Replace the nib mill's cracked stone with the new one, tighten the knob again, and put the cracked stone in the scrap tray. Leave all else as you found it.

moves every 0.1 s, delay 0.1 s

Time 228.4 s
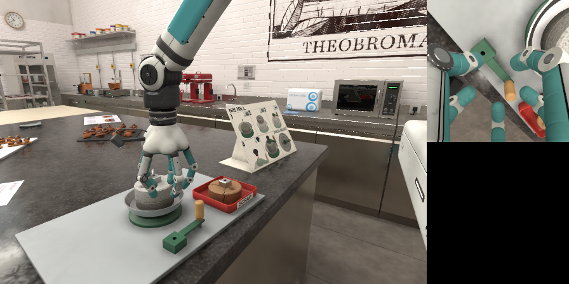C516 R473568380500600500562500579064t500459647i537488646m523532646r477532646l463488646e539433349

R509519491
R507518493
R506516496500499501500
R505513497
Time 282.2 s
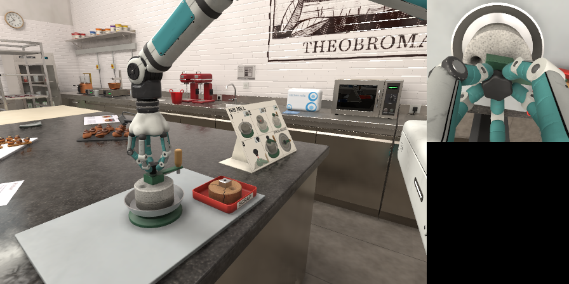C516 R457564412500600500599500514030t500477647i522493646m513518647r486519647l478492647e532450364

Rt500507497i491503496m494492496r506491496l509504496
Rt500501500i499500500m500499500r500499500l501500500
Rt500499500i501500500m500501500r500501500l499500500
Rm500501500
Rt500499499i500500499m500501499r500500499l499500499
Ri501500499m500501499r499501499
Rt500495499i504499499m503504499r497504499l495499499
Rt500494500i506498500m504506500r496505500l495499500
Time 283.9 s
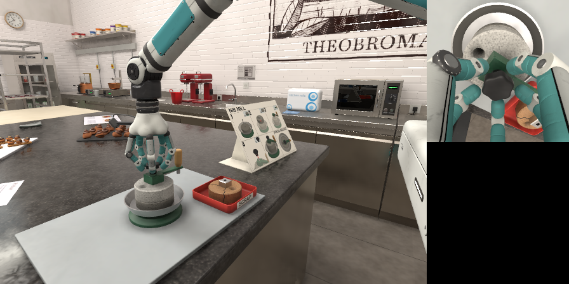C516 R457564412500600500575500567045t500470646i528491647m518524647r482524646l471491646e532450364

R501499501500451500500
R501499501500452500500
R502499500500452500500
R502499500500451500500
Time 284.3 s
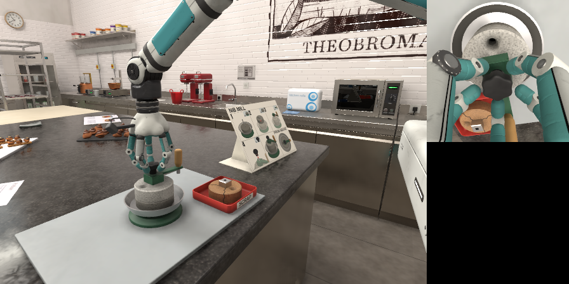C516 R457564412500600501509499600045t500470646i528491647m518524647r482524646l471491646e532450364

R501498500500451500500
R501499500500452500500
R501499500500452499500
R502499500500451499500
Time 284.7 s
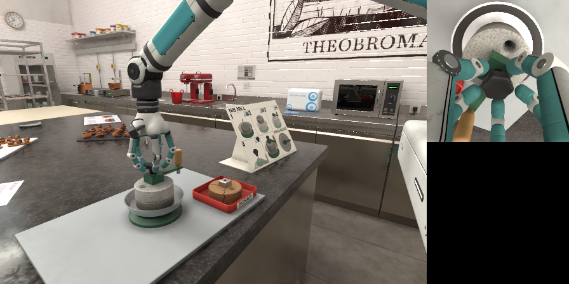C516 R457564412500600501439499579045t500470646i528491647m518524647r482524646l471491646e532450364

R502499500500451500500
R502499500500452500500
R501499500500452500500
R501499500500451500500
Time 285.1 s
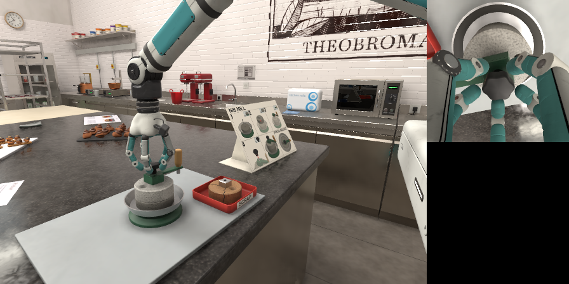C516 R457564412500600501401500517045t500470646i528491647m518524647r482524646l471491646e532450364

R501499500500451500500
R502499500500452500500
R502499500500452500500
R502499500500452500500
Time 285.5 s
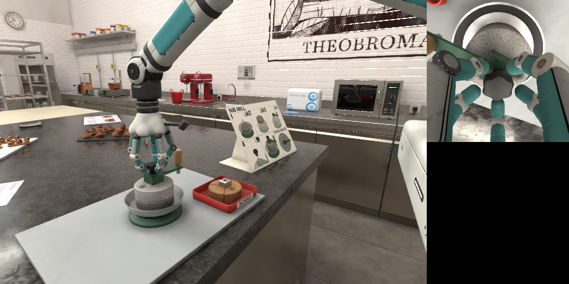C516 R457564412500600500416500445045t500470646i528491647m518524647r482524646l471491646e532450364

R501499500500451500500
R501499500501451500500
R502499500501452500500
R502499500500452499500
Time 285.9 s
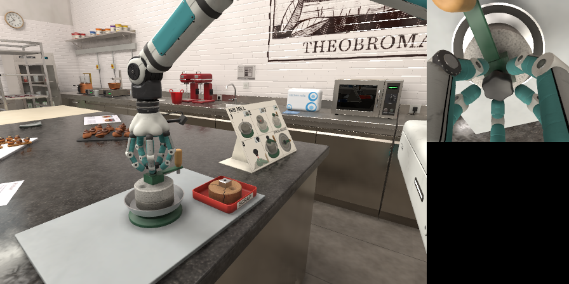C516 R457564412500600501476501403045t500470646i528491647m518524647r482524646l471491646e532450364

R501499500500451499500
R501499501500451500500
R502499501500455500500
R502499500500472500500
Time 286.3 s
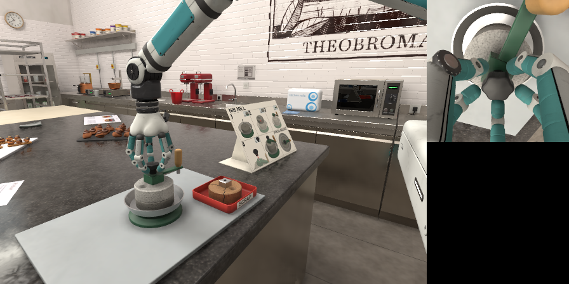C516 R457564412500600501548500412045t500470646i528491647m518524647r482524646l471491646e532450364

hold
hold
hold
Rt500503500i497501500m498497500r502498500l503501500
Rt500504500i495502500m497496500r503496500l504501500
